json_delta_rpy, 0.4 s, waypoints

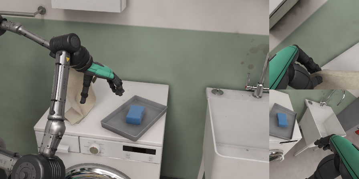R 444 -319 341, 0 1 -100, 100 0 0, 96, tips 15 -12 123, 21 106 124, 4 106 125, -13 107 122, -28 104 102. L 597 158 240, 31 30 -90, -65 -62 -43, 2, tips 16 -27 124, 23 -45 124, 6 -43 124, -10 -43 56, -22 -42 51. Camera 83 -991 788, 52 70 -49, 81 -58 3

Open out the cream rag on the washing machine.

{"right": {"position": {"x": -0.2, "y": 0.0, "z": -0.4}}, "left": {"position": {"x": 72.6, "y": 72.0, "z": -95.7}, "rotation": {"roll": 9.7, "pitch": -10.2, "yaw": -1.7}, "grip": 0.00, "thumb": {"thumb_x": 3.3, "thumb_y": -37.3, "thumb_z": -16.0}, "index": {"index_x": -6.5, "index_y": 15.6, "index_z": -8.3}, "middle": {"middle_x": -2.7, "middle_y": 13.4, "middle_z": -9.4}, "ring": {"ring_x": -0.1, "ring_y": -0.3, "ring_z": -0.1}, "little": {"little_x": 0.7, "little_y": 0.8, "little_z": 0.6}}}
